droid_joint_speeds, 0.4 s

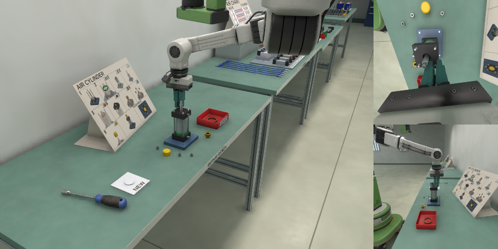R joints 54 81 -105 72 -95 73 -95, 860 -143 158, 0 0 -100, 91 42 0, 9. Torso joints 570. Base. Camera -52 676 684, 65 -61 -45, -68 -73 1

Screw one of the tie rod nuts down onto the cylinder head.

[0.01, -0.04, 0.06, 0.00, -0.06, 0.05, 1.96, 1.00, -0.002, 0.000, 0.000, 0.000]
